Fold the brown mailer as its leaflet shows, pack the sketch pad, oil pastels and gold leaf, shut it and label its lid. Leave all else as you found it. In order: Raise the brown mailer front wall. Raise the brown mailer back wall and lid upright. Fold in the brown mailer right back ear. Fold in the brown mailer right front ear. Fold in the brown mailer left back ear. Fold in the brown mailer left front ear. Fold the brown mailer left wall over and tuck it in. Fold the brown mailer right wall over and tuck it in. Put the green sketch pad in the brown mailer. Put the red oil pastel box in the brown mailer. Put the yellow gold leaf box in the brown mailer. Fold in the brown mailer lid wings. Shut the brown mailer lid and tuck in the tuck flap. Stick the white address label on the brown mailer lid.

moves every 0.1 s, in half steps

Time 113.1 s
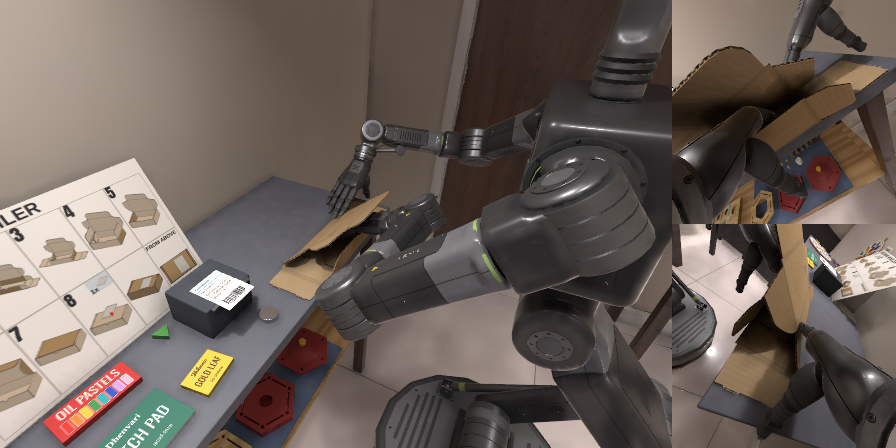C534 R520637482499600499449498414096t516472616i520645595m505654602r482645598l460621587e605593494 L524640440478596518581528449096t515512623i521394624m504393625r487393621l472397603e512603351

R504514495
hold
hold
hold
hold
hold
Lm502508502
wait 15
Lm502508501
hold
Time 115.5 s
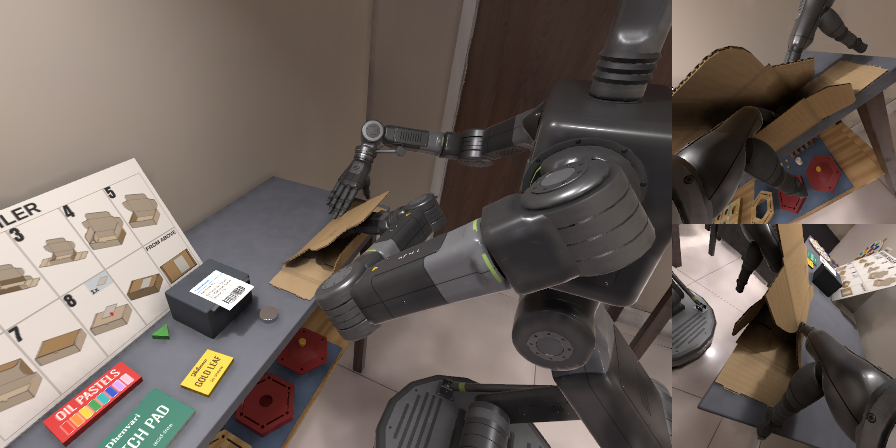C534 R520637482499600498449498414096t516472616i520645595m505654602r482645598l460621587e606593494 L524640440478596518581528449096t515512623i521394624m504394625r487393621l472397603e512603351

hold
hold
hold
hold
hold
hold
hold
hold
hold
Lm502507502
hold
hold
hold
hold
hold
hold
hold
hold
hold
Lm502508502
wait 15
Lm503508502
hold
hold
hold
hold
hold
hold
Lm502507501
hold
hold
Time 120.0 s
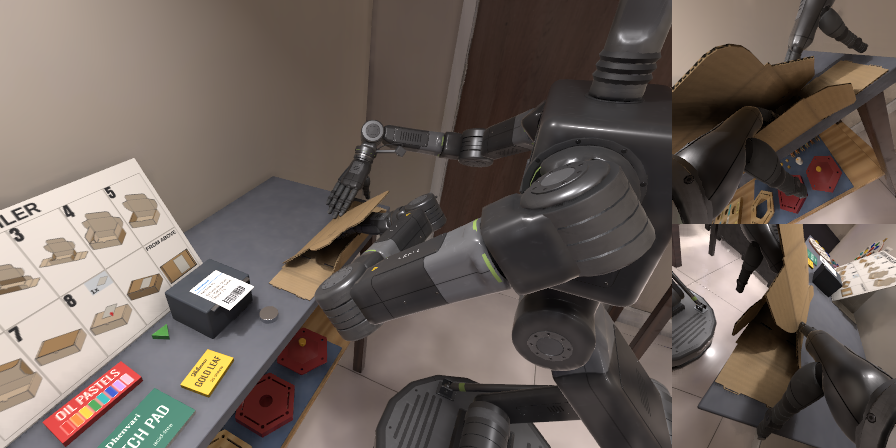C534 R520637482499600498449498414096t516472616i520645595m505654602r482645598l460621587e605593494 L524640440478596518581528449096t515512623i521394624m504393625r487393621l472397603e512603351

hold
hold
hold
hold
hold
Lm501507502
hold
hold
hold
hold
Lm502508502
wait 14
Lm503508501
hold
hold
hold
hold
hold
Lm502507502
hold
hold
hold
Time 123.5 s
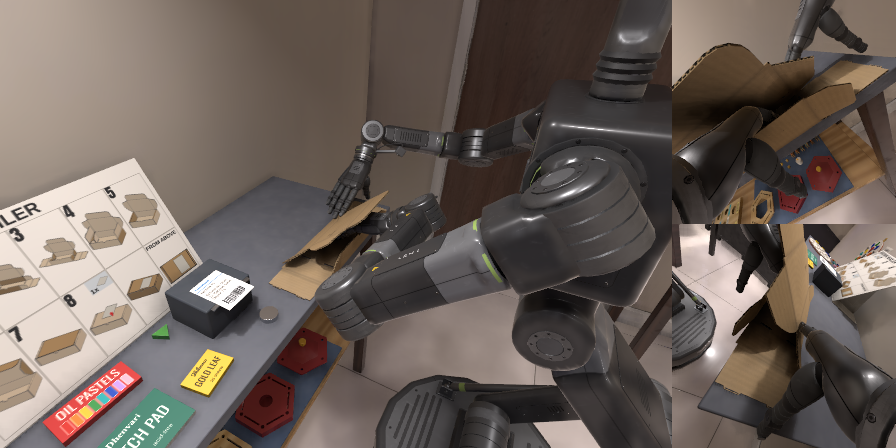C534 R520637482499600498449498414096t516472616i520645595m505654602r482645598l460621587e605593494 L524640440478596518581528449096t515512623i521394624m504394625r487393621l472397603e512603351

hold
hold
hold
hold
hold
Lm501508502
hold
hold
hold
hold
hold
hold
hold
Lm502508502
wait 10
Lm503507501
hold
hold
hold
hold
hold
hold
Lm502508502
hold
hold
hold
hold
hold
hold
hold
hold
Lm501508502
hold
hold
hold
hold
hold
hold
R502504496
R499498498505496496500
R496490501502496499500 Lm502508502
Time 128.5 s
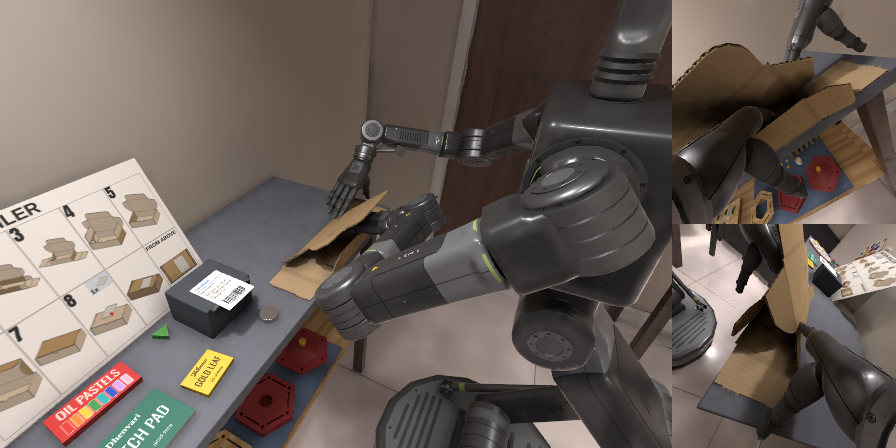C534 R520636482499600498449498414096t516472616i521644596m505654602r482645598l460621587e605593494 L524640440478596518581528449096t515512623i521394624m504394625r487393621l472397603e512603351

R491486504498496501500
R484484509495496504500
R478484511490498507500
R475488513490500507500
R475490513492502506500
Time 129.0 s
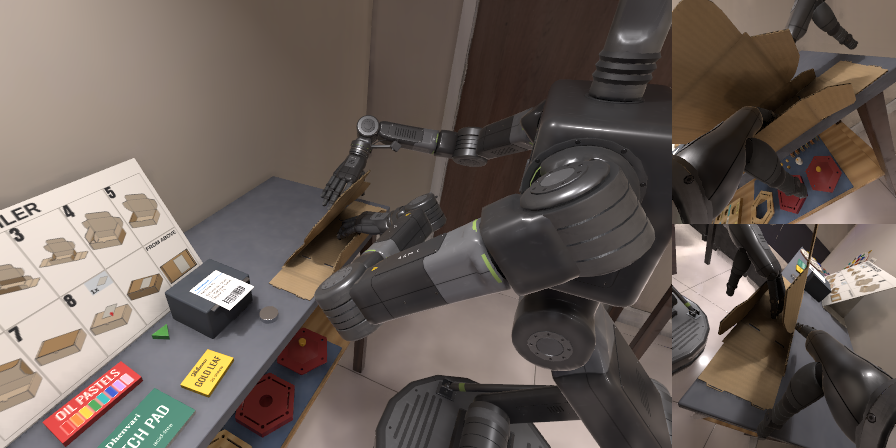C534 R516633484495599491450490414096t516472616i525642600m505654602r482645598l460621587e601592493 L524640440478596518581528449096t515512623i521394624m504394625r487393621l472397603e512603351

R475492516494504505500 Lm502507501
R475492516495506504500
R476494518498508501500
R476496518503508500500
R479498518506510498500 Lm502507502
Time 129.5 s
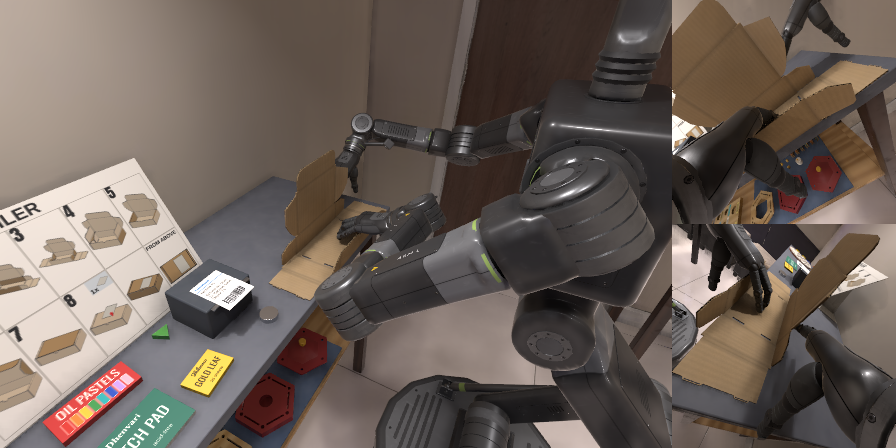C534 R510632488493599489445487417096t516472616i526641600m505654602r482645598l460621587e596591492 L524640440478596518581528449096t515512623i521394624m504394625r487393621l472397603e512603351

R483498517506510498500
R492500523505510496500
R502500526505508496500
R508498531505508496500
R509498533505508496500
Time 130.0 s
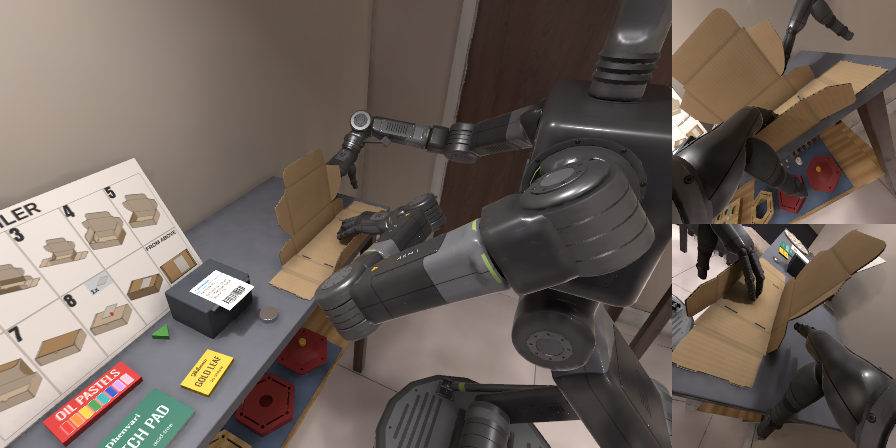C534 R509632494495600494439492421096t516472616i526641600m505654602r482645598l460621587e595589492 L524640440478596518581528449096t515512623i521394624m504394625r487393621l472397603e512603351

R509498533505508496500
R508498531505506496500
R514500529503506498500e510488510
R518500529
R521502529502504499500
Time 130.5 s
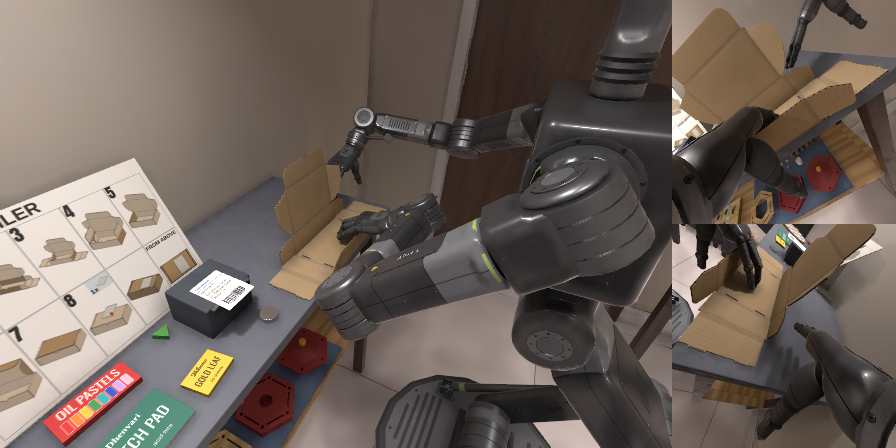C534 R512633502497600496435495424096t516472616i526641600m505654602r482645598l460621587e596587494 L524640440478596518581528449096t515512623i521394624m504394625r487393621l472397603e512603351

R520502528502504499500
R515504521502504499500
R512502516 Lm502506502
R506500508
hold
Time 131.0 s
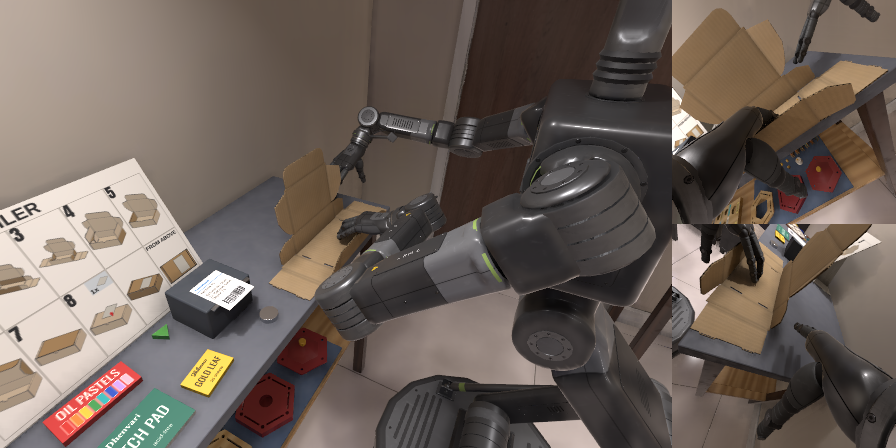C534 R515633507497600497434496425096t516472616i526641600m505654602r482645598l460621587e599586495 L524640440478596518581528449096t515512623i521394624m504394625r487393621l472397603e512603351

hold
hold
hold
hold
hold
R500500500
Lm501507501
hold
R499498498
hold
hold
hold
hold
hold
hold
Lm502506502
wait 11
Lm502507501
hold
hold
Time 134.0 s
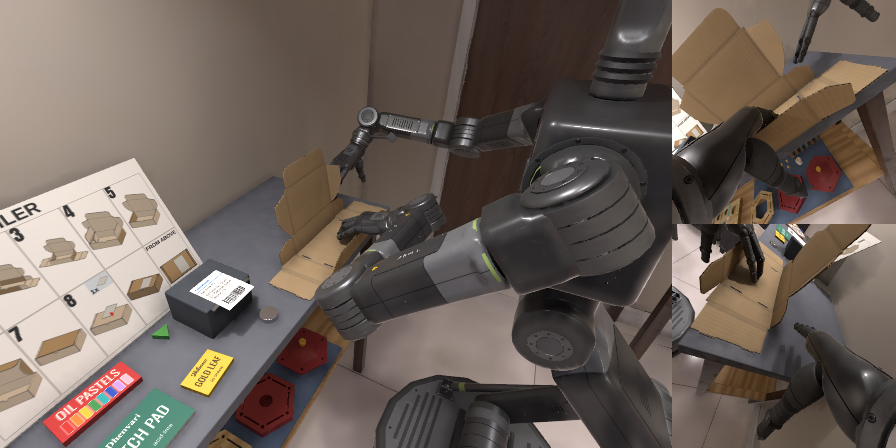C534 R515634507498600497434496425096t516472616i526641600m505654602r482645598l460621587e598586495 L524640440478596518581528449096t515512623i521394624m504394625r487393621l472397603e512603351

Lm502507502
hold
hold
hold
Lm502507502
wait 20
L502504496
L501496494
L501488492
L502480489
L505480484498498497500
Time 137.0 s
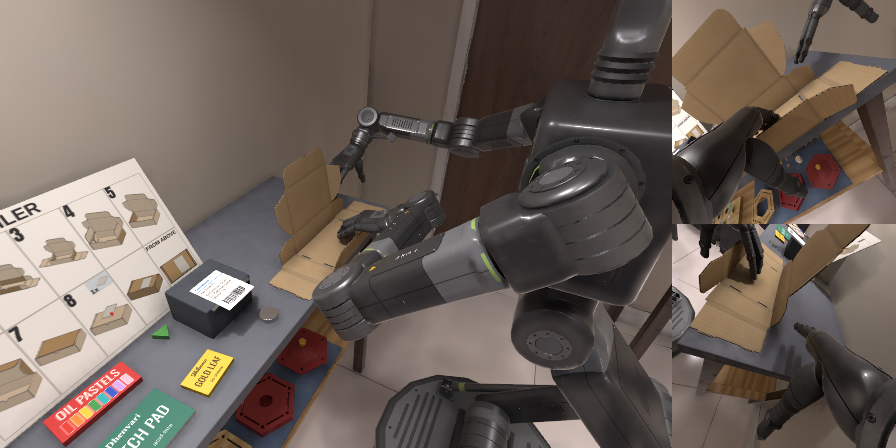C534 R515634507498600497434496425096t516472616i526641600m505654602r482645598l460621587e598586495 L524638439480597517581526448096t515512623i521394624m506400627r487393621l472397603e511603351

L508484480498496497500m499497499
L511492477496496495500m498494498
L511496475496496495500
L514496475496494495500
L516496474496494495500m500499500
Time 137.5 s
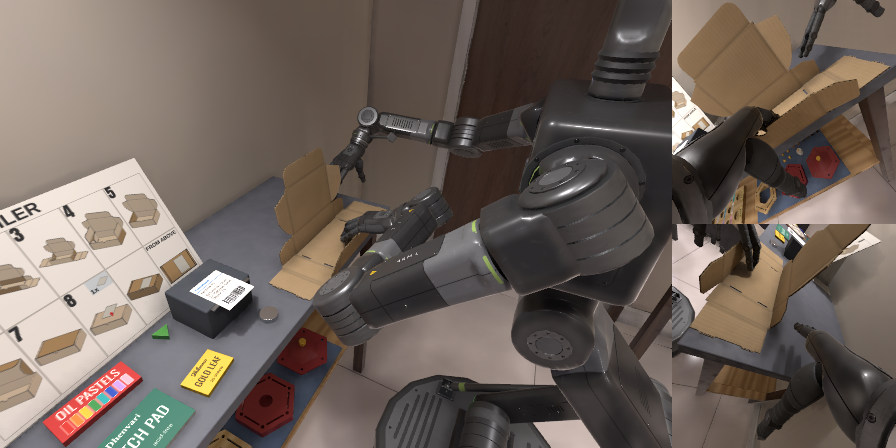C534 R515634507498600497434496425096t516472616i526641600m505654602r482645598l460621587e599586496 L526637434483597514584522450096t515512623i521394624m504394625r487393621l472397603e511603349

L519496479
L521498482
L525498484e504504502
L525498484
L521498488l500498499
